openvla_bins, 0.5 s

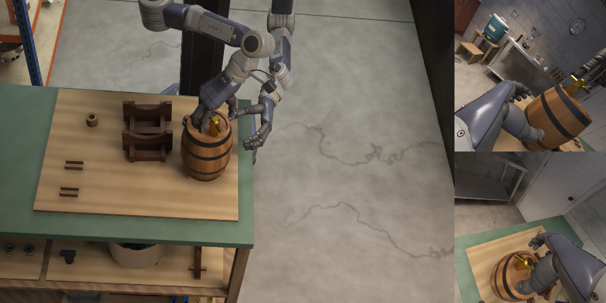R -30 -81 1656, -8 59 81, -84 40 -37, 80, tips 15 -1 124, 24 94 125, 6 94 125, -10 40 66, -21 39 59. L 34 -62 1817, -87 43 -24, -49 -73 47, 79, tips 15 0 124, 21 -94 125, 4 -94 125, -12 -95 122, -27 -93 108. Base. Camera 1543, 9 -59 -80

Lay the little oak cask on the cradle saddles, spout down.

114 113 99 123 137 89 213 128 128 128 128 128 128 128 128 128 128 128 128 128 128 128 128 128 128 128 128 128 211 128 128 128 128 128 128 128 128 128 128 128 128 128 128 128 128 128 128
